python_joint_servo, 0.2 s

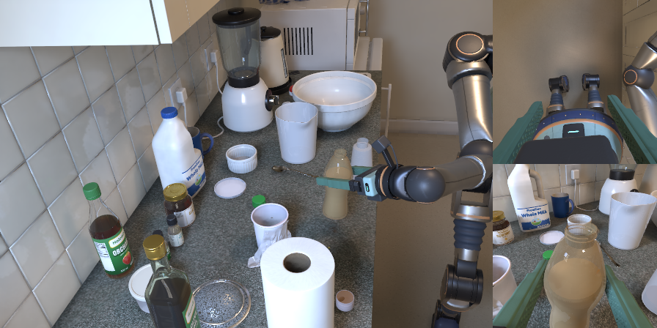R joints 57 -7 37 67 72 98 76, 419 -527 136, -52 -78 -34, -81 58 -10, 63. L joints 131 1 -79 65 125 -115 76, 347 -23 372, 0 0 -100, 0 -100 0, 80. Torso joints 355. Camera 1253 -446 736, -79 -27 -55, -25 96 -10
right.servo_j([0.994, -0.115, 0.651, 1.169, 1.249, 1.704, 1.330])
right.gripper.move(0.063)
left.servo_j([2.286, 0.020, -1.372, 1.129, 2.188, -2.010, 1.328])
left.gripper.move(0.080)
torso.move(0.355)

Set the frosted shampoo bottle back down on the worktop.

right.servo_j([1.014, -0.125, 0.651, 1.092, 1.258, 1.690, 1.299])
right.gripper.move(0.053)
left.servo_j([2.286, 0.021, -1.372, 1.131, 2.189, -2.010, 1.329])
